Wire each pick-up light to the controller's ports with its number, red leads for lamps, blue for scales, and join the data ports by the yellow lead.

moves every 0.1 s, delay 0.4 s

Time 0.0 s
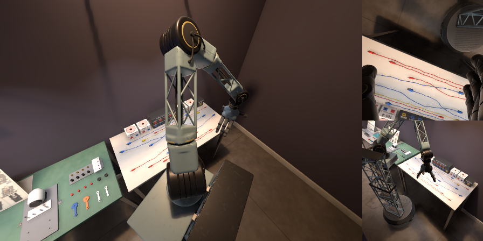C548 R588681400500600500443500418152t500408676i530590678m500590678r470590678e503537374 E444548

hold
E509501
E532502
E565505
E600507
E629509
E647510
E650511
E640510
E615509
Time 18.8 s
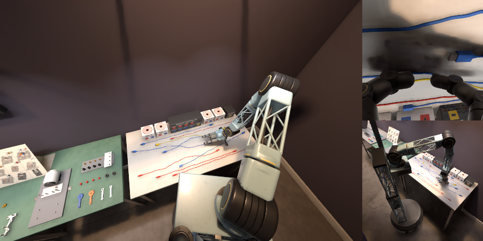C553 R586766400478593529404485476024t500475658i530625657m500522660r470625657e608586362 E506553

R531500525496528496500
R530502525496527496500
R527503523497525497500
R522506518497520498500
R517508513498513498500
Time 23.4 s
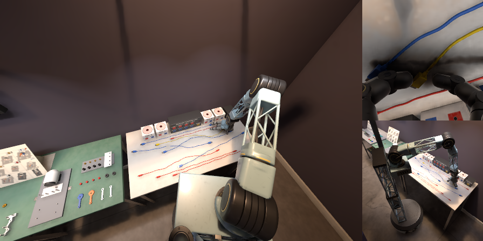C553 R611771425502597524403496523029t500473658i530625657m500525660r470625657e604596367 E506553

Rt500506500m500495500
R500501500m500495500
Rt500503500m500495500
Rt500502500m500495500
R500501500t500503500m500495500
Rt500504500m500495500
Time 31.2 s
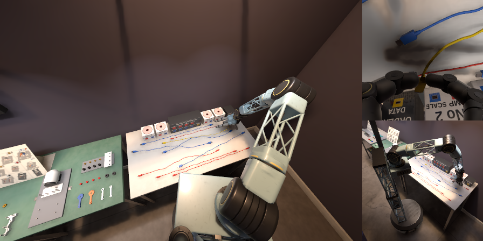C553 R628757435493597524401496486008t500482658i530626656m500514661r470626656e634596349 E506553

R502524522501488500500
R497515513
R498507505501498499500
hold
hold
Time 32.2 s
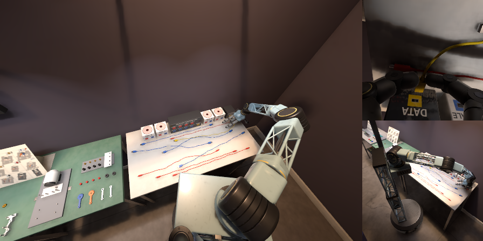C553 R641766450484596521413496452008t500482658i530626656m500514661r470626656e644627345 E506553

R495499513
R496499512500499500500
R497499509
R498500507
R498500506
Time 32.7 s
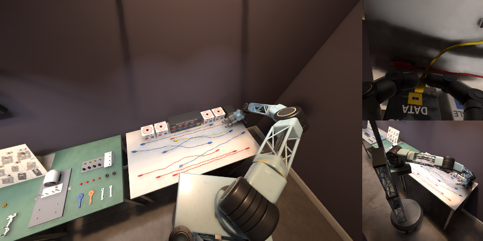C553 R640766453483596522413496451008t500482658i530626656m500514661r470626656e642629346 E506553

R497500506
R497499506
R496499507
hold
hold
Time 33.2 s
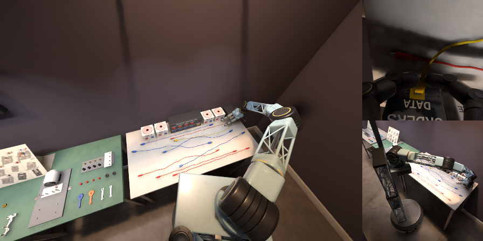C553 R639766456483596522413496451008t500482658i530626656m500514661r470626656e640631348 E506553

R495499505
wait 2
R495499505498501499500
R495498505495503498500
R496497505493504497500
R496497505494503497500
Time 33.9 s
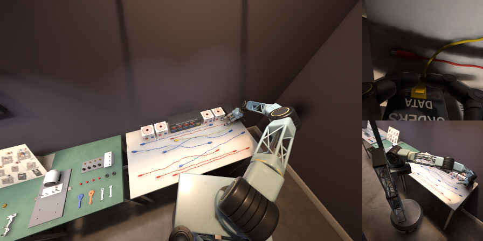C553 R639766458483596522413496451008t500482658i530626656m500514661r470626656e639632349 E506553

R495498507496502498500
R495499510
R495500510
R494499511
R494499513
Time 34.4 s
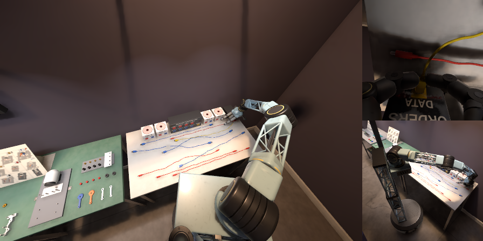C553 R639765457488598515411495456008t500482658i530626656m500514661r470626656e634631354 E506553

R494499513
hold
Ri500499501
R495499508
R496499504
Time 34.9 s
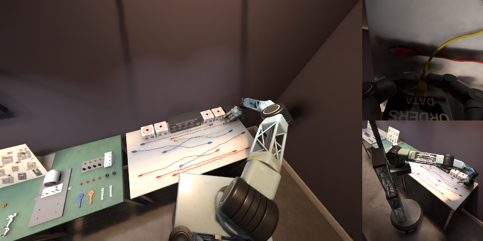C553 R638765459488598513410495456009t500483658i530626656m500515661r470626656e632633355 E506553

R497500501
R499500499
hold
hold
hold
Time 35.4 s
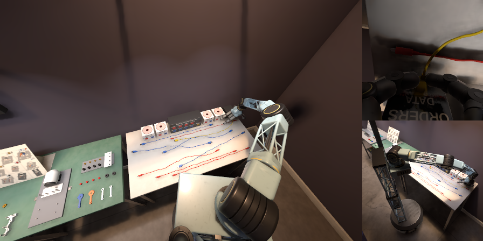C553 R638765459488598514410495456008t500483658i530625657m500515661r470626656e633631354 E506553

R499500501
hold
R499500500
hold
R498500501
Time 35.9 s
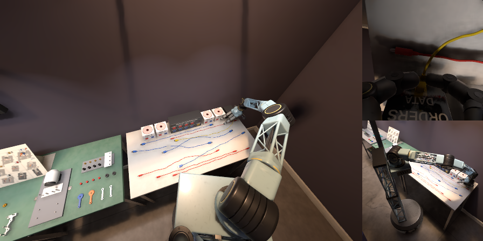C553 R639765458488598514410495456008t500483658i530625657m500514661r470626656e633631354 E506553

hold
hold
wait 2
R499500500t500515490m500475483
R500500500500500501500t500506496m500489494
R500500499501500501500t500499500m500500501
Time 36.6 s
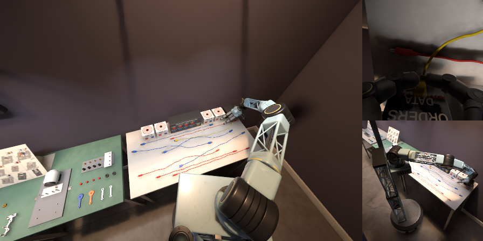C553 R638765458488598514410495456007t500483657i530625657m500513661r470626656e633631354 E506553

Rm500501500
R500500499501500500500t500499500
Rt500499500m500501500
R500500499t500498500m500502500
R501500498501500501500t500494500m500507499
R501502495501500505500t500490500m500510499
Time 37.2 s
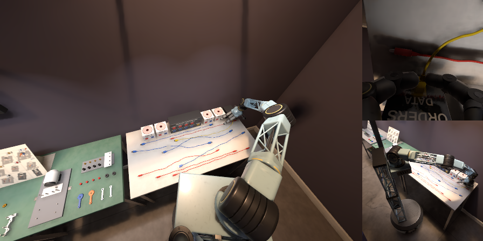C553 R638765458487598515410495456010t500482658i530625657m500515661r470626656e634631353 E506553

R501505492501499508500t500488500m500511499r500499501
R501509492501499510500t500489501m500511500
R499510494501499510500t500494500m500507500
R498509498501499507500
R499507498
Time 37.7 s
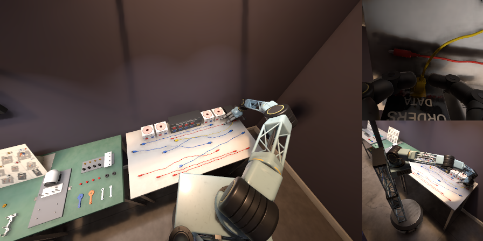C553 R638766456483597516411492456024t500475658i530625657m500522660r470626656e638633350 E506553

R500504492
R500502483
R502500475
R501500471
R501499471
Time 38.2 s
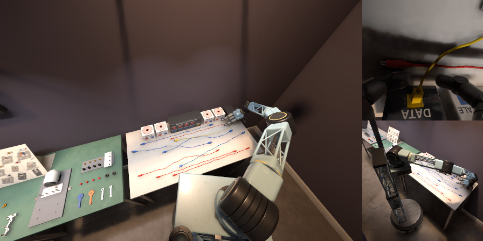C553 R638770454472595517413483454040t500467658i530625657m500530660r470625657e641640347 E506553

R500500471
R501500470
R501500470
R501499474
R501499478499501501500e512491484
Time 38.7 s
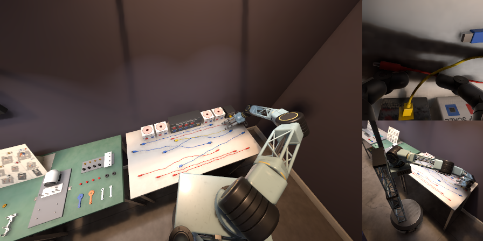C553 R638770442473595517413483454041t500467658i530625657m500531660r470625657e650631339 E506553

R501493487500504501500
R501487493500507500500
R501484497499513499500
R501485498499520498500
R501487498499524498500
